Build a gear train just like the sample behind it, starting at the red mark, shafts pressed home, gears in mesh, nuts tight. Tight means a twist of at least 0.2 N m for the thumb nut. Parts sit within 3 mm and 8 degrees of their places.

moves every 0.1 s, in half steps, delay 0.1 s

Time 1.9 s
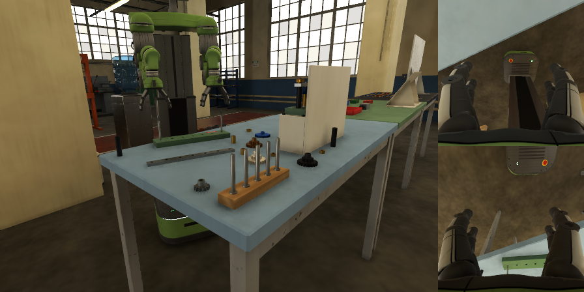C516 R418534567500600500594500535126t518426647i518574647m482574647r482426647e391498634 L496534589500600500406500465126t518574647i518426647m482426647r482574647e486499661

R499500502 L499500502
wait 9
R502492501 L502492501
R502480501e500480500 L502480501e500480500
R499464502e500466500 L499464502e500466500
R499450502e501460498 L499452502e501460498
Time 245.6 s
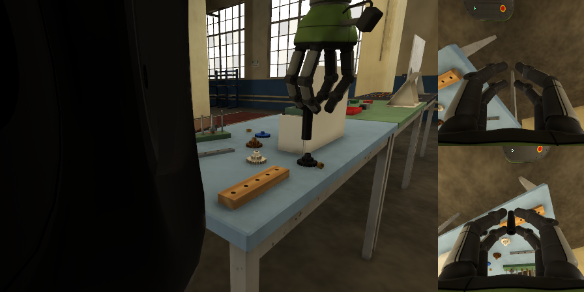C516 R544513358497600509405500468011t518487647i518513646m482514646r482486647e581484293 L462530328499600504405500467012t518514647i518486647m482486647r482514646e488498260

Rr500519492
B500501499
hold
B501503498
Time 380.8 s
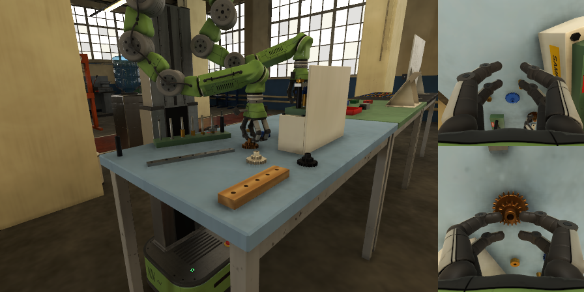C516 R535561476500600500458500591024t518480630i518520630m482520630r482480630e458504481 L596529539500600500539500408030t518523647i518477647m482477647r482523647e521484551

hold
hold
R497500500
R497502500
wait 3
Rt500505500i500496500m500495500r500504500
hold
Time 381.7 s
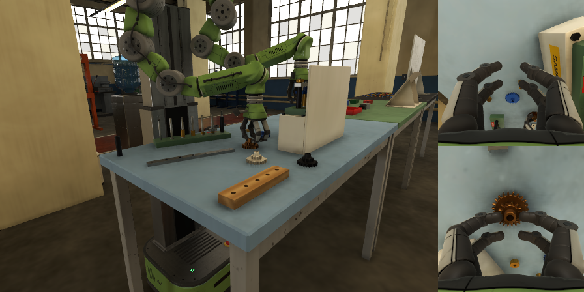C516 R535561476500600500458500591023t518481630i518520630m482519630r482481630e458504481 L596529539500600500539500408030t518523647i518477647m482477647r482523647e521484551

Ri500496500r500504500
Rt500498500i500496500m500495500r500504500
R497500500i500496500m500495500r500504500
Ri500496500r500504500
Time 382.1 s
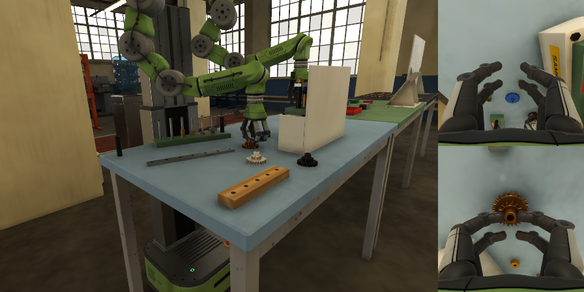C516 R535561476500600500458500591016t518483630i518516630m482514630r482485630e458504481 L596529539500600500539501408030t518523647i518477647m482477647r482523647e521484551

Rt500499501i500501501m500495501r500504501
Rm500495500r500504500
Rm500495500r500505500
Rm500495500r500505500
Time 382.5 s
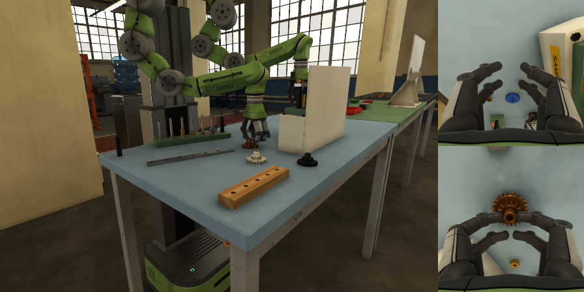C516 R535561476500600500459500591017t518482630i518515630m482508631r482490630e458504481 L596529539500600500539500408030t518523647i518477647m482477647r482523647e521484551

R498498499i500501500r500505500
Rt500504499i500497498m500497498r500502498
Rt500508497i500489495m500491493r500509494
Rt500512494i500483491m500485488r500514489
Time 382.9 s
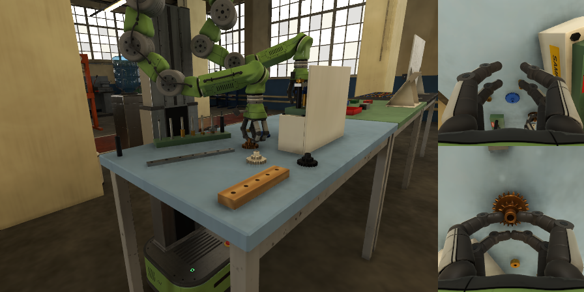C516 R535561476500600500459500591014t518484630i518515630m482505630r482493630e458504481 L596530539500600500539501408030t518523647i518477647m482477647r482523647e521484551

Rt500512494i500482490m500484488r500516489
Rt500509496i500487494m500487493r500512493
Rt500506498i500492497m500492496r500508496
Ri500491496
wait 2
R497496500
R497494500
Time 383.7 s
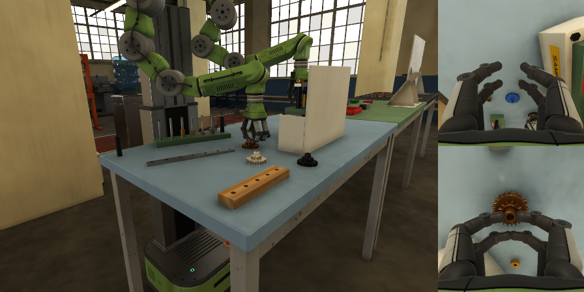C516 R535561476500600500458500591013t518485631i518514630m482505630r482493630e458504481 L596529539500600500539500408030t518523647i518477647m482477647r482523647e521484551

R497492500
R497490500t500507496i500489494m500490494r500510495
R497490500t500508495i500487493m500488493r500512493
R497490500t500510494i500486492m500487492r500513492
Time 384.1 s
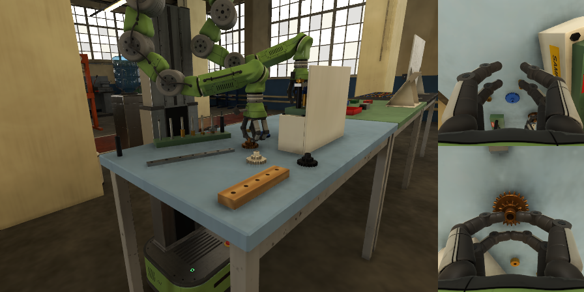C516 R535560476500600500459500591012t518485631i518514631m482505630r482493630e458503481 L596529539500600500539501408030t518523647i518477647m482477647r482523647e521484551

Rt500511493i500484490m500485490r500515490
R497492500t500512492i500482489m500484488r500516489
Rm500483488r500517488
hold
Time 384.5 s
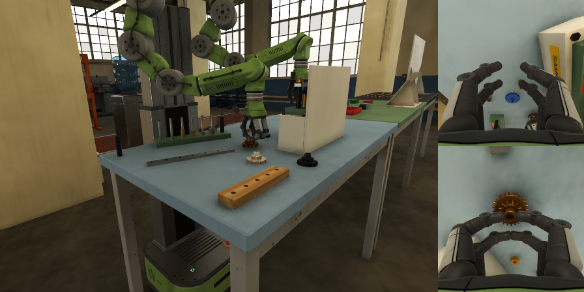C516 R535558476500600500458500591012t518486631i518514631m482504630r482494630e458503481 L596529539500600500539501408030t518523647i518477647m482477647r482523647e521484551

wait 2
R500496500
R500494500
R497492500
hold
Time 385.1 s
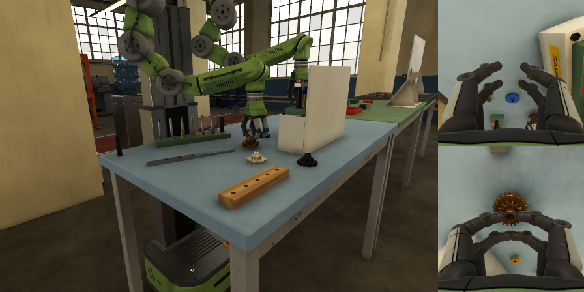C516 R535558476500600500458500591012t518486631i518514631m482504630r482494629e458503481 L596529539500600500539501408030t518523647i518477647m482477647r482523647e521484551

hold
hold
R497492500
R498486499
R497480500
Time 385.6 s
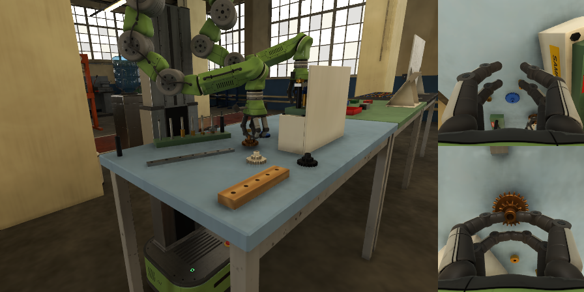C516 R535557476500600500459500591012t518486631i518514631m482504630r482494629e458503481 L596529539500600500539501408030t518523647i518477647m482477647r482523647e521484551

R496476502
R492472504
R486472509
R481472513
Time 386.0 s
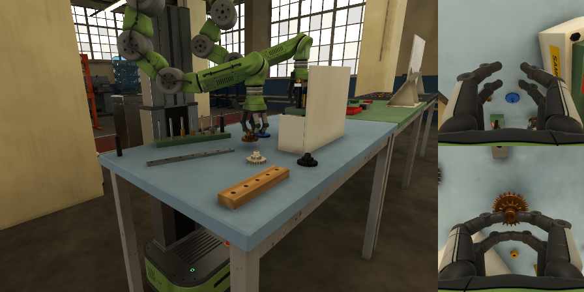C516 R534552477500600500458500591012t518486631i518514631m482504630r482494629e457501482 L596530539500600500539501408030t518523647i518477647m482477647r482523647e521484551

R477472515
R470472518
R465472521
R462470524
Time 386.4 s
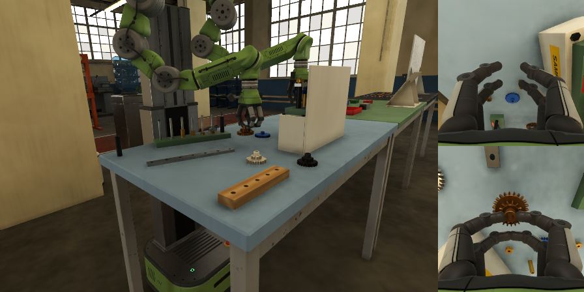C516 R529547480500600500458500591012t518486631i518514631m482504630r482494629e452500482 L596530539500600500539501408030t518523647i518477647m482477647r482523647e521484551

R458466526
R454464528499502502500
R452462532
R449462532
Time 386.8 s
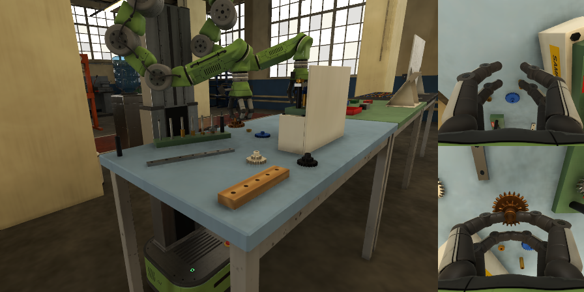C516 R520540486500600500459501591012t518486631i518514631m482504630r482494629e444497483 L596529539500600500539501408030t518523647i518477647m482477647r482523647e521484551

R449464532502500501500
R448466534
R448472537500502503500
R447480538
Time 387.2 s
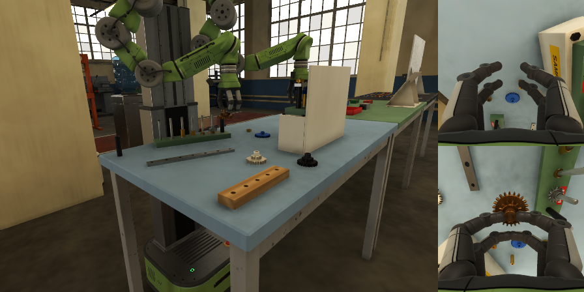C516 R509532493501600500460500591012t518486631i518514631m482504630r482494629e436494482 L596529539500600500539501408030t518523647i518477647m482477647r482523647e521484551

R446486540
R449492539
R453496537
R457498535
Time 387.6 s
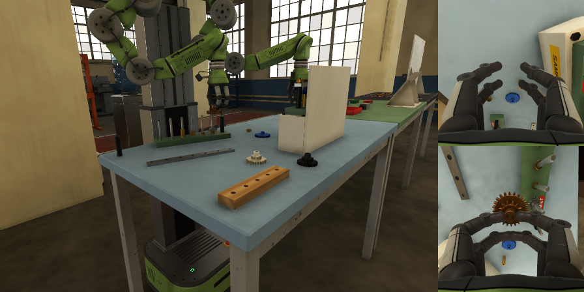C516 R497530502500600500460500592012t518486631i518514631m482504630r482494629e429493478 L596529539500600500539501408030t518523647i518477647m482477647r482523647e521484551

R462498532e481496481
R466500530
R469500525
R476500519
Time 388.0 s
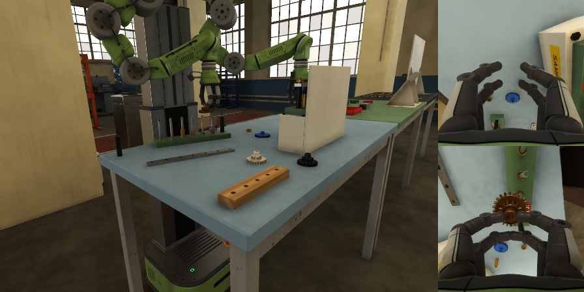C516 R490530508500600500460500592012t518486631i518514631m482504630r482494629e426493475 L595529539500600500539501408030t518523647i518477647m482477647r482523647e521484551

R481500516
R485502514
R489502512
hold
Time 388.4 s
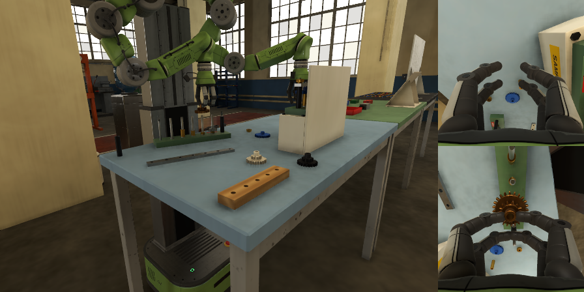C516 R487530511500600500460500592012t518486631i518514630m482504630r482494629e426494473 L595529539500600500539500408030t518523647i518477647m482477647r482523647e521484551

hold
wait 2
R499498502
hold
R500500500
